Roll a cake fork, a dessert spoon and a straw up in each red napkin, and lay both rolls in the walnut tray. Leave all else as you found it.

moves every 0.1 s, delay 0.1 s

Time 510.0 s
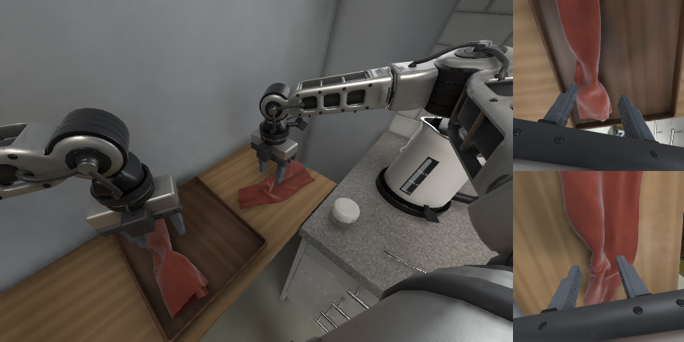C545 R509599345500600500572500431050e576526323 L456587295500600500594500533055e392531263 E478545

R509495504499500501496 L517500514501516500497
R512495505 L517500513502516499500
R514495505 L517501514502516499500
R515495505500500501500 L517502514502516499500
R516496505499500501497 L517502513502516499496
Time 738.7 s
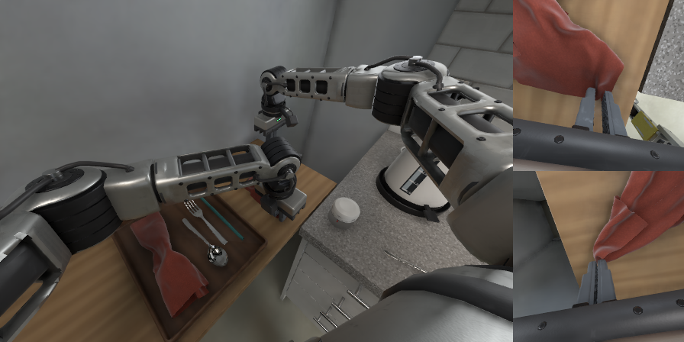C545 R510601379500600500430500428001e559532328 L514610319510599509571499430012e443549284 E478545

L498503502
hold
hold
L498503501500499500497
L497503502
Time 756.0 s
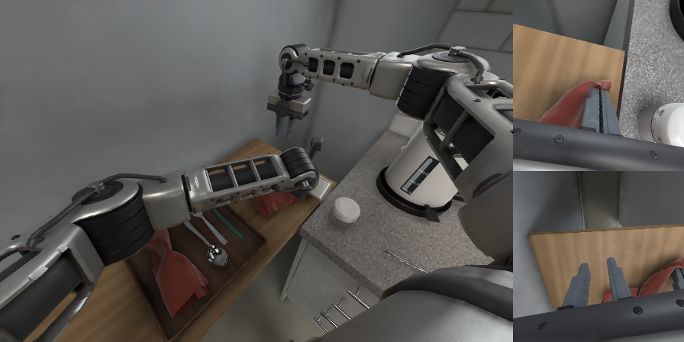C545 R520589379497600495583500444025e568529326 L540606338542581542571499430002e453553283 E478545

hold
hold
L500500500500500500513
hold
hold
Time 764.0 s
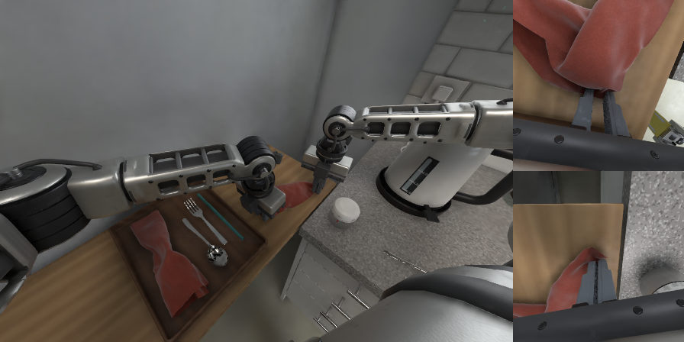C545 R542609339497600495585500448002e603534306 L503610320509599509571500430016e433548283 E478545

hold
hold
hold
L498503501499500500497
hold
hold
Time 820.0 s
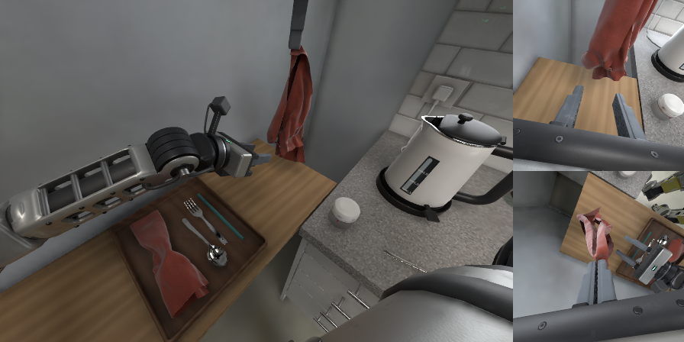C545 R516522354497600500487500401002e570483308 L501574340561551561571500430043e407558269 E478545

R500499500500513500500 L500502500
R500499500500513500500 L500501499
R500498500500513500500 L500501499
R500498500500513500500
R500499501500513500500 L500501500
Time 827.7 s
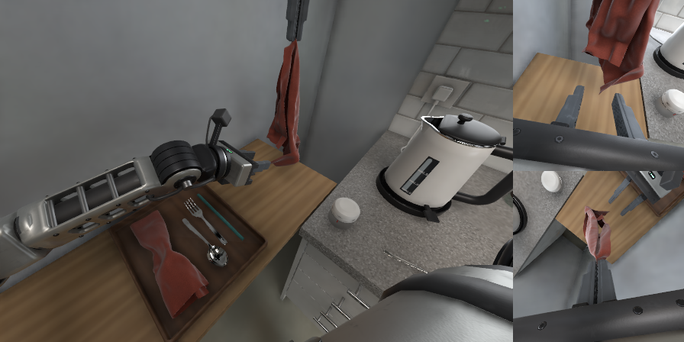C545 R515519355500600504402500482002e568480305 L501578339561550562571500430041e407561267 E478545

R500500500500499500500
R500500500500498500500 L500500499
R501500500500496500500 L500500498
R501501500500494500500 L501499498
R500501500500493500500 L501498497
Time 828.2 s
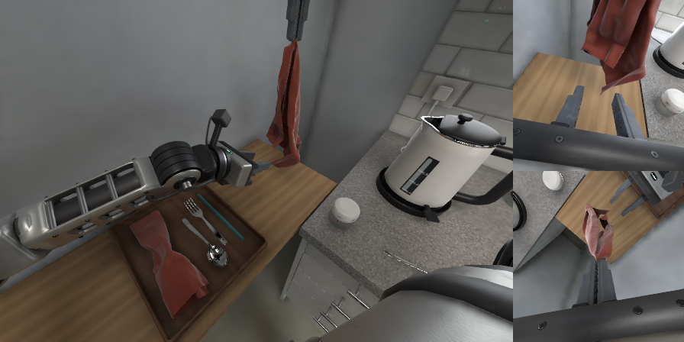C545 R516519355499600504403500476002e568480306 L501578339560550562571500430041e407562267 E478545

R500500500500492500500 L502498497e499498501
R500499500500492500500 L501499497e499498501
R500499500500492500500 L501498497e500499500
R499500501500492500500 L501499497e500500499
R499500501500492500500 L501500497e500501499
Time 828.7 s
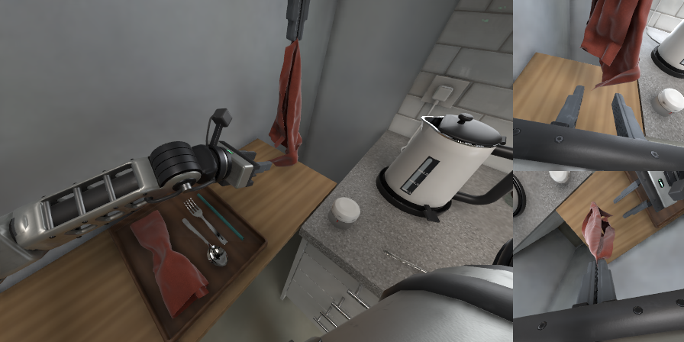C545 R515519355499600504408500461002e568481306 L502577337561550562571500430041e407561267 E478545

R500500500500492500500 L500500497e499501499
R500500500500492500500 L500499497e499501499
R500500500500492500500 L501499496e499501499
R500500501500492500500 L501499496e500501500
R500500501500492500500 L501499496e500501500
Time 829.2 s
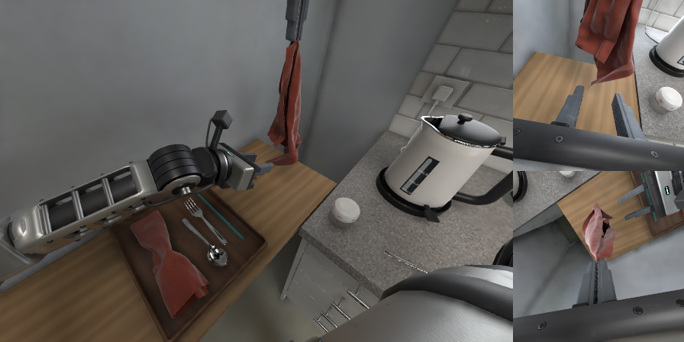C545 R515519355498600503415500448002e569482307 L502577335560550562571500430041e406562267 E478545

R500500501500492500500 L501499497
R500500500500492500500 L501499497
R500500500500492500500 L502499497
R500500500500492500500 L502499497
R500500501500493500500 L501500497
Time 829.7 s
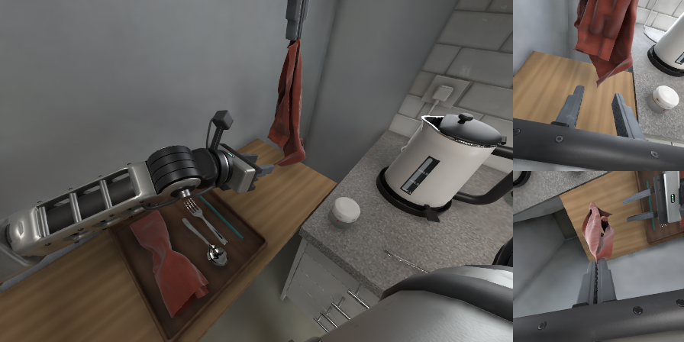C545 R515519355498600503424500435002e569483308 L503576333561550562571500430041e406562267 E478545

R500500501500495500500 L500500498
R500500500500497500500 L500499499
hold
hold
hold
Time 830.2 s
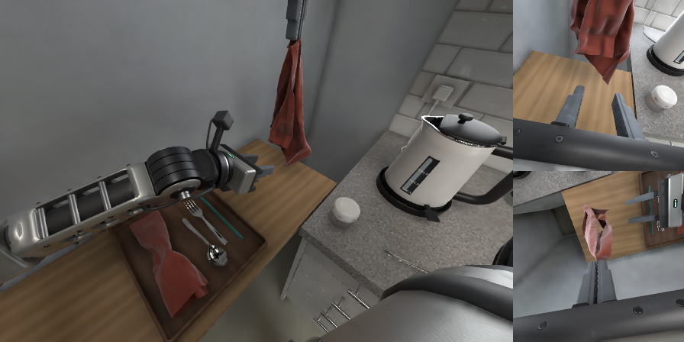C545 R515519355498600503427500431002e569483308 L503576333561550562571500430041e406562267 E478545

hold
hold
hold
hold
hold
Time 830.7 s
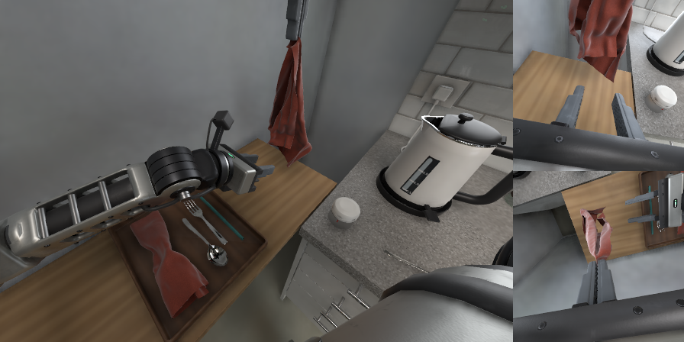C545 R515519355498600503427500431002e569483308 L503576333561550562571500430041e406562267 E478545

hold
hold
hold
hold
hold
hold
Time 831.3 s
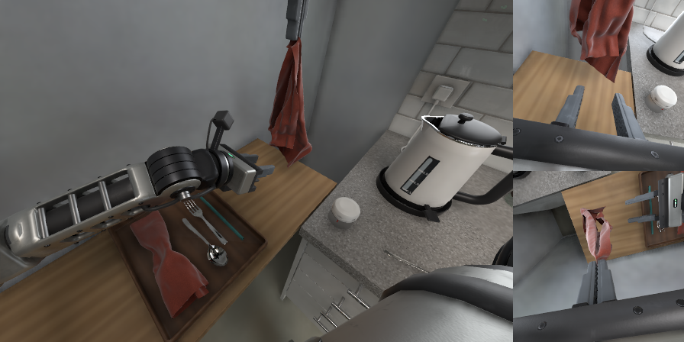C545 R515519355498600503427500431002e569483308 L503576333561550562571500430041e406562267 E478545

hold
hold
hold
hold
hold
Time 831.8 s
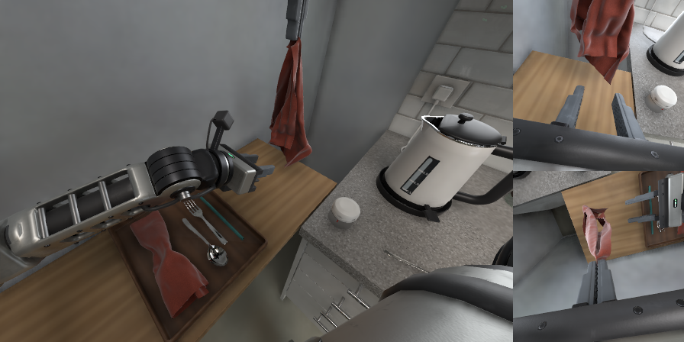C545 R515519355498600503427500431002e569483308 L503576333561550562571500430041e406562267 E478545

hold
hold
hold
hold
hold
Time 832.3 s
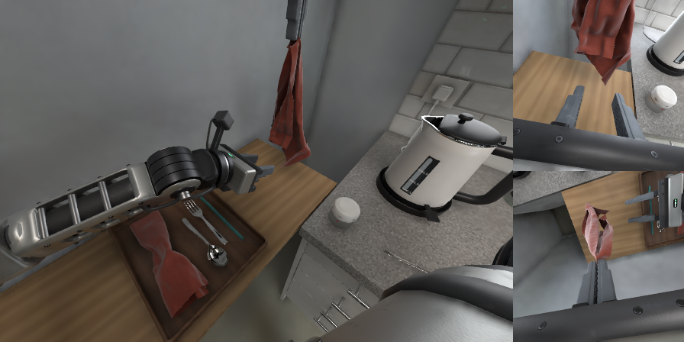C545 R515519355498600503427500431002e569483308 L503576333561550562571500430041e406562267 E478545

hold
hold
hold
hold
hold
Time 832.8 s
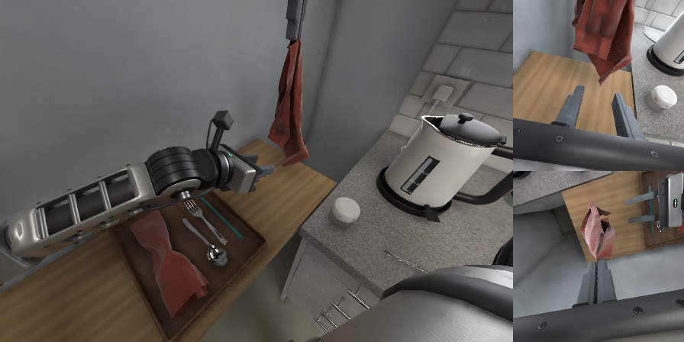C545 R515519355498600503427500431002e569483308 L503576333561550562571500430041e406562267 E478545

hold
hold
hold
hold
hold
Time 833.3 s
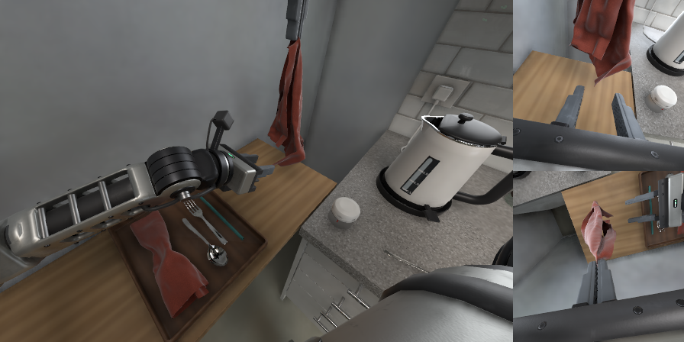C545 R515519355498600503427500431002e569483308 L503576333561550562571500430041e406562267 E478545

hold
hold
hold
hold
hold
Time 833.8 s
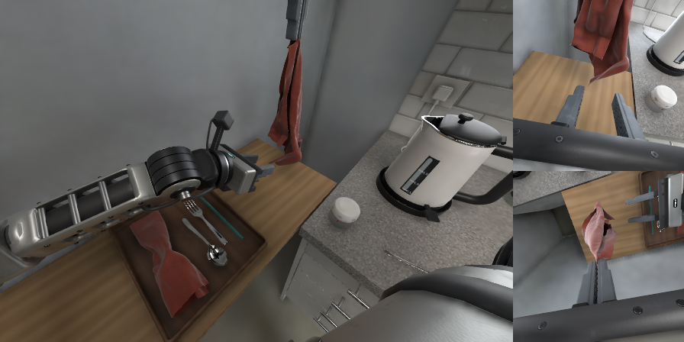C545 R515519355498600503427500431002e569483308 L503576333561550562571500430041e406562267 E478545

hold
hold
hold
L501502501500499500508
L503503502500499500529
L506504504
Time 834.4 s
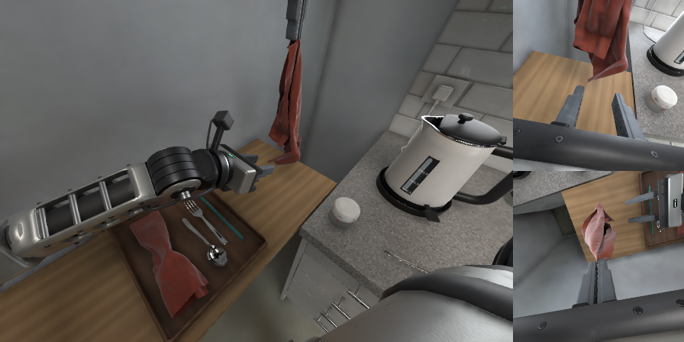C545 R515519355498600503427500431002e569483308 L503576333560550562572500431063e407563267 E478545

L507506506500500499514
L508507509
L509507510
L509507510
L509508509
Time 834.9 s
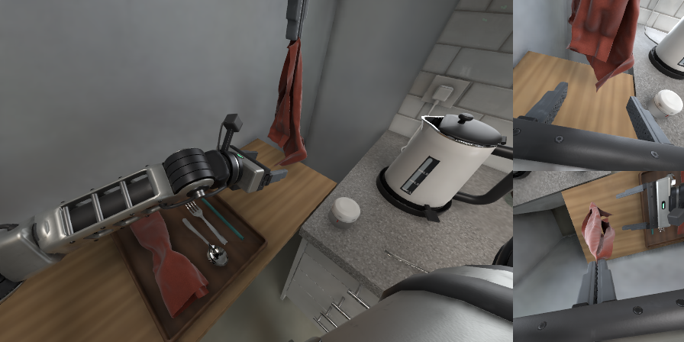C545 R515519355498600503427500432002e569483308 L508580337560550562572500431084e412564269 E478545

L508508509
L508508509
L508508509
L509507509e509497506
L508506508e509496506
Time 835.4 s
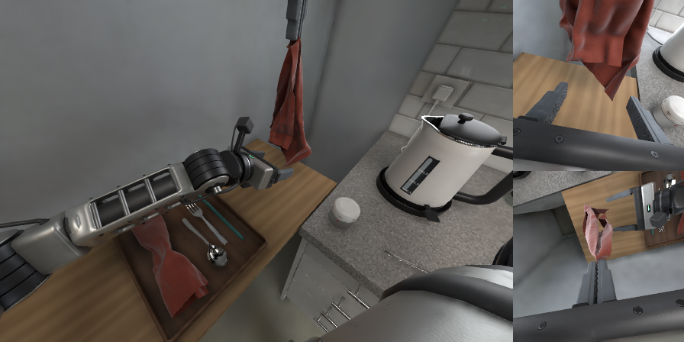C545 R515519355498600503427500431002e569483308 L512584342560550562572500431084e418565272 E478545

L507504507e508499504
R500500500 L504504505e507501502
L503503504e505500502
Le502500501
hold
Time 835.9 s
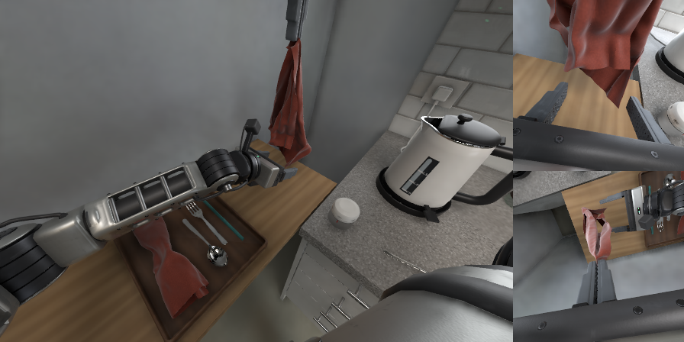C545 R515519355498600503427500432002e569483308 L515587346560550562572500431084e421565273 E478545

L500499500500500500486
hold
L500500500
hold
L500500500500500500485
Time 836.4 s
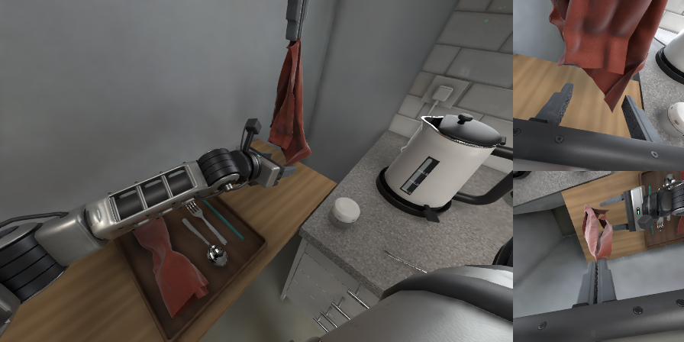C545 R515519355498600503427500432002e569483308 L515586346560550562572500431070e421565273 E478545

hold
L500500500499500500486
hold
hold
hold
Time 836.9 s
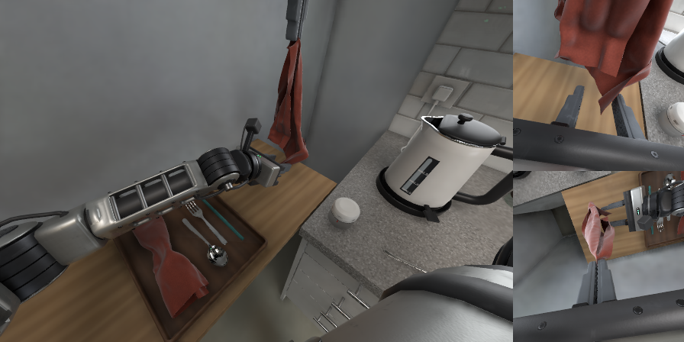C545 R515519355498600503427500431002e569483308 L515587346560550562572499431041e421565273 E478545

L500500500501500500485
hold
hold
hold
hold
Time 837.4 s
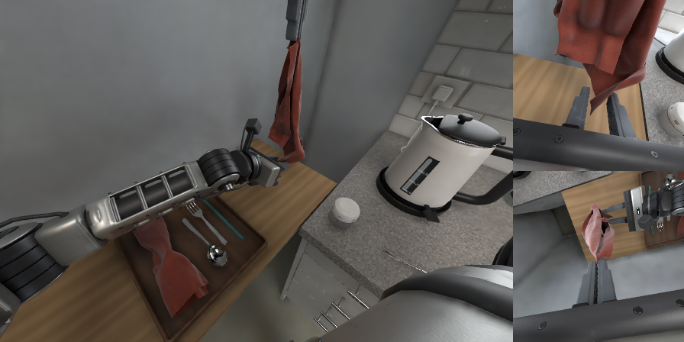C545 R515519355498600503427500431002e569483308 L515586346561549562572500431026e421565273 E478545

hold
hold
hold
hold
hold
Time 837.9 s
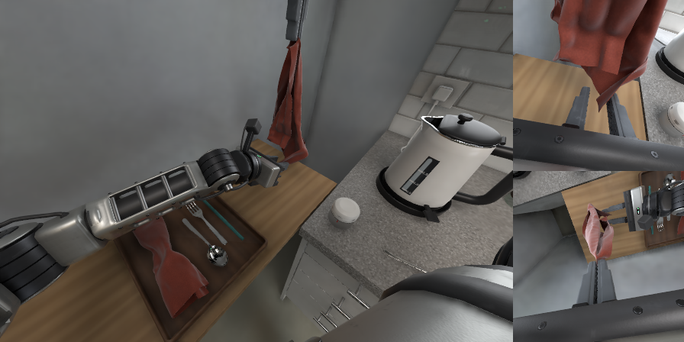C545 R515519355498600503427500431002e569483308 L515587346560550562572500431026e421565273 E478545

hold
hold
hold
hold
hold
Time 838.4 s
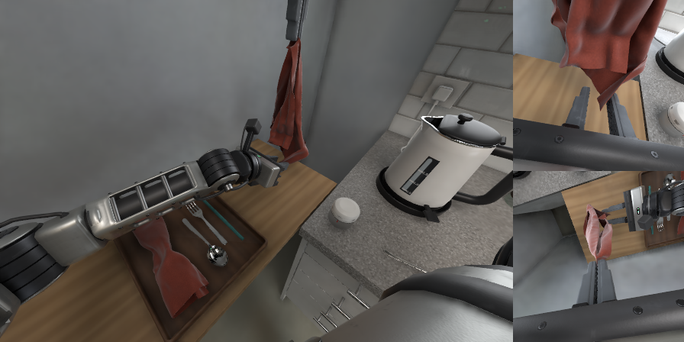C545 R515519355498600503427500431002e569483308 L515587346560550562572499431026e421565273 E478545

hold
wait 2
L500500500500500500492
L501500500500500500484
L502501499
L502501499500500500495
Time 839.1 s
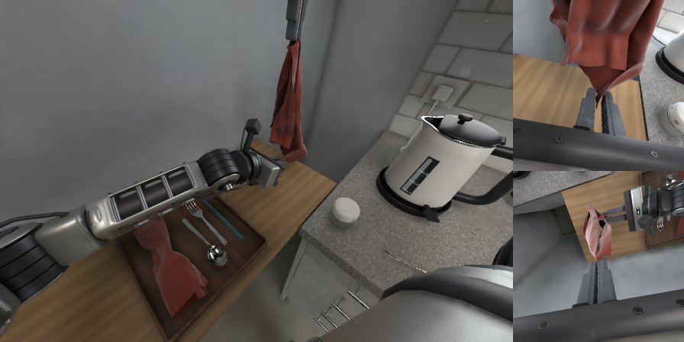C545 R515519355498600503427500431002e569483308 L515587346560550562572500431009e421565273 E478545

L501501499500500500495
L501500500
L501500500
hold
hold
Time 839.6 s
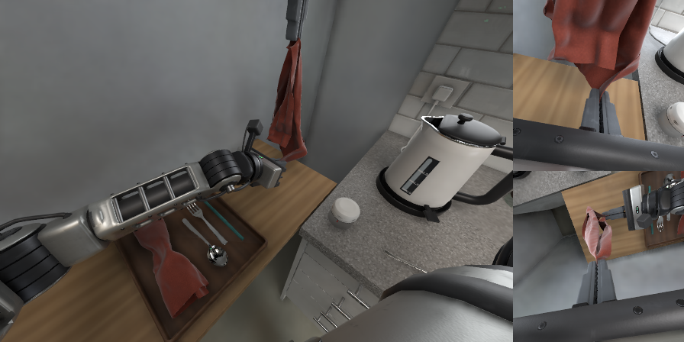C545 R515519355498600503427500431002e569483308 L516587345560550562572500431002e421565273 E478545

hold
R500499500
R500497501
R500495501
R500494501
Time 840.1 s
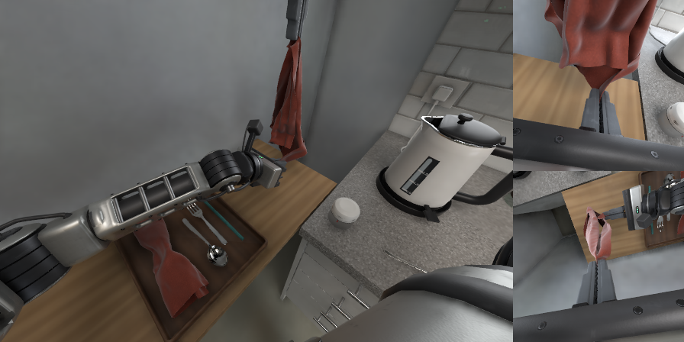C545 R515518356498600503427500432002e568483308 L516587345560550562572500431002e422565273 E478545

R500494500
R500494500
R500493500
R500494501
R500494501
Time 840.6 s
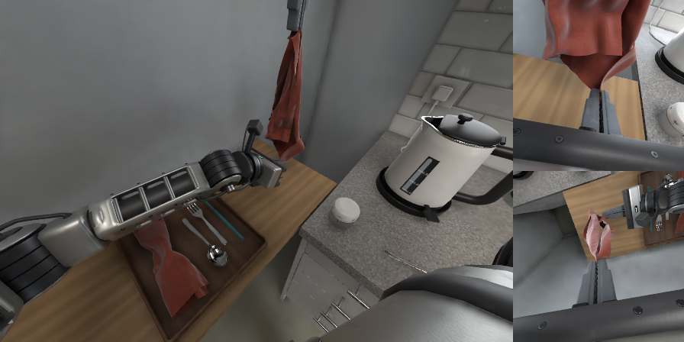C545 R515515356498600503427500431002e567482308 L516587345560550562572500431002e422565273 E478545

R501495501
R500495501
R500495501
R500495500
R501494500
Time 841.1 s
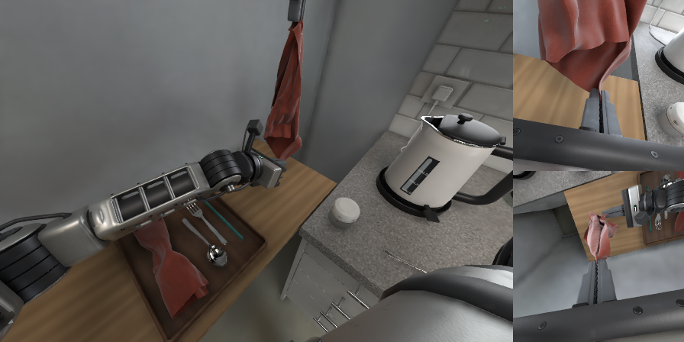C545 R516512356498600503427500432002e565481307 L516587345560550562572500431002e422565273 E478545

R501493501
R500493501
R500494500
R500495500
R500495500
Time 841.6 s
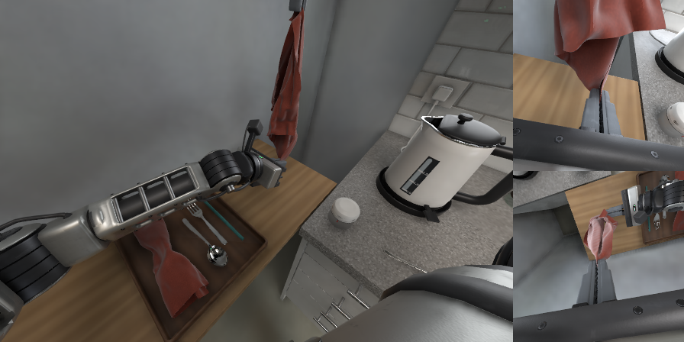C545 R516508357498600503427500432002e564481307 L516587345560550562572500431002e422565273 E478545

R500494501
R500494501
R500495501
R500495501
R500495500
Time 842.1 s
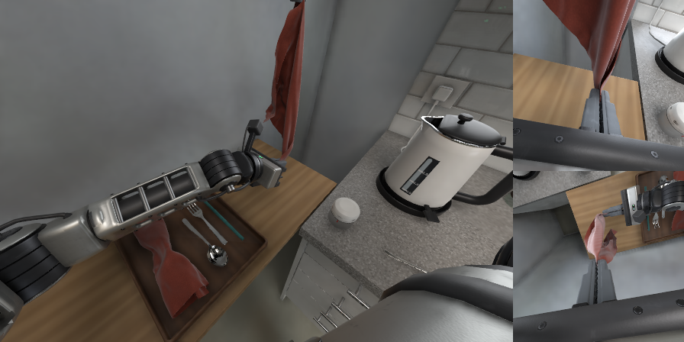C545 R516506357498600503427500431002e562480307 L516587345560549562572500431002e421565273 E478545

R501495500
hold
hold
hold
hold
